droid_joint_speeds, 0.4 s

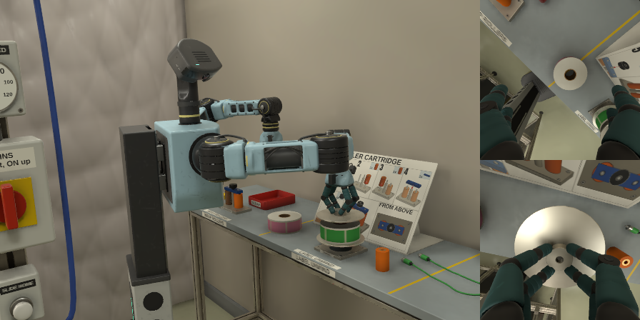R joints 92 28 -93 91 -89 87 -58, 495 -83 137, 1 0 -100, 50 -86 0, 19, tips 19 -18 129, 19 16 129, -19 14 129, -19 -15 129. L joints 117 63 -103 123 -74 93 33, 388 220 231, 0 0 -100, 90 -44 0, 112, tips 19 79 123, 19 -79 123, -19 -79 123, -19 79 123. Torso joints 757. Base. Camera -214 -1376 583, 28 94 -18, 95 -30 -5

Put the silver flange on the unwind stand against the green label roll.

[-0.04, 0.00, -0.02, -0.01, -0.04, -0.04, 0.00, 0.97, 0.000, 0.000, 0.000, 0.000, 0.000, 0.000, 0.000, 0.002, 0.002, 0.000, 0.000, 0.000, 0.00, 0.00, 0.00, 0.00, 0.00, 0.00, 0.00, 0.00, 0.000, 0.000, 0.000, 0.000, 0.000, 0.000, 0.000, 0.000, 0.000, 0.000, 0.000, 0.000, 0.000, 0.000, 0.000, 0.000]
